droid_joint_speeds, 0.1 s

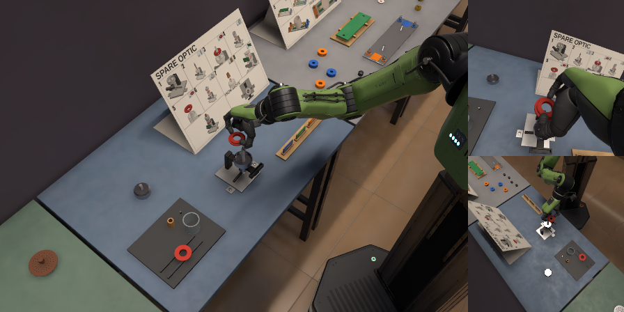R joints 9 32 121 -107 80, 476 -368 215, 25 8 -97, 28 -96 0, 21, tips 17 21 107, 17 70 108, 6 44 65, -10 42 57. Torso joints 845. Base. Camera 752 362 1157, -21 -57 -79, -94 35 0

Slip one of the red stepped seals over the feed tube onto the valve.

[-0.36, 0.08, -0.10, 0.32, 0.32, 0.94, 0.000, 0.000, 0.000, 0.000, 0.000, 0.000, 0.000, 0.000, 0.000, 0.000, 0.000, 0.000, 0.000, 0.000, 0.000, 0.00]
